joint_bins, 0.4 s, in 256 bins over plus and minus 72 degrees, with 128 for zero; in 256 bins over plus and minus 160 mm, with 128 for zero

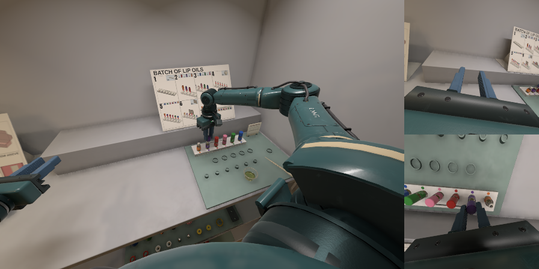R joints 95 60 -107 82 94 -78 -159, 502 -402 108, 0 0 -100, 0 100 0, 21. L joints -61 136 33 118 -36 -43 -36, 562 141 244, 86 -50 -14, -50 -86 0, 32. Torso joints 415. Base. Head -37 38. Camera 98 -53 536, 63 -48 -61, -61 -79 0

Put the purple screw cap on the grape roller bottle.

126 126 128 125 128 129 127 29 128 128 128 128 128 128 128 74 128 128 128 128 128 128
